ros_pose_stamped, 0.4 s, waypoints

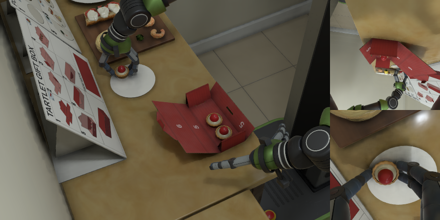R 489 -304 24, 0 0 -100, -95 32 0, 41, tips 0 -30 145, 12 27 147, -12 29 147. L 327 163 90, -2 -72 -70, 100 1 -4, 126, tips 0 103 127, 12 -102 129, -12 -101 129. Base. Camera 723 640 1014, -23 -58 -78, -90 44 -7
right_pose: {position: {x: 0.4886, y: -0.3038, z: 0.0238}, orientation: {x: 0.583, y: -0.812, z: 0.000, w: 0.002}}
right_gripper: {position: 0.0406}
right_thumb: {thumb_x: 0.0000, thumb_y: -0.0298, thumb_z: 0.1454}
right_index: {index_x: 0.0115, index_y: 0.0271, index_z: 0.1469}
right_middle: {middle_x: -0.0115, middle_y: 0.0288, middle_z: 0.1467}
left_pose: {position: {x: 0.3272, y: 0.1627, z: 0.0899}, orientation: {x: 0.642, y: 0.660, z: -0.286, w: 0.264}}
left_gripper: {position: 0.1261}
left_thumb: {thumb_x: 0.0000, thumb_y: 0.1031, thumb_z: 0.1267}
left_index: {index_x: 0.0115, index_y: -0.1022, index_z: 0.1286}
left_middle: {middle_x: -0.0115, middle_y: -0.1013, middle_z: 0.1292}
base: {forward: 0.0000, left: 0.0000, turn_left: 0.000}

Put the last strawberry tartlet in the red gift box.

right_pose: {position: {x: 0.4897, y: -0.3040, z: 0.0309}, orientation: {x: 0.583, y: -0.812, z: 0.000, w: 0.002}}
right_gripper: {position: 0.0240}
right_thumb: {thumb_x: 0.0000, thumb_y: -0.0233, thumb_z: 0.1438}
right_index: {index_x: 0.0115, index_y: 0.0234, index_z: 0.1455}
right_middle: {middle_x: -0.0115, middle_y: 0.0235, middle_z: 0.1459}
left_pose: {position: {x: 0.3270, y: 0.1625, z: 0.0900}, orientation: {x: 0.642, y: 0.660, z: -0.286, w: 0.264}}
left_index: {index_x: 0.0115, index_y: -0.1025, index_z: 0.1284}
left_middle: {middle_x: -0.0115, middle_y: -0.1025, middle_z: 0.1282}
